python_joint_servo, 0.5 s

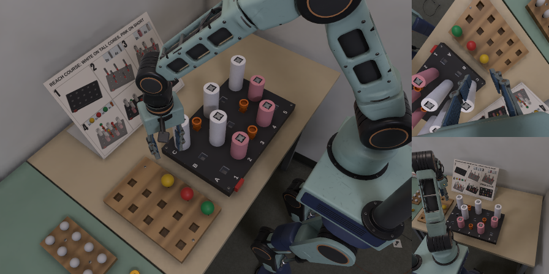R joints -30 30 1 103 -1 48 60, 452 248 178, 0 0 -100, 49 87 0, 54. Torso joints 400. Camera 84 574 929, 33 -46 -82, -80 -59 0
arm.servo_j([-0.520, 0.525, 0.015, 1.790, -0.014, 0.830, 1.055])
arm.gripper.move(0.054)
torso.move(0.400)

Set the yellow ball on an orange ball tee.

arm.servo_j([-0.555, 0.686, 0.044, 1.784, -0.043, 0.671, 1.134])
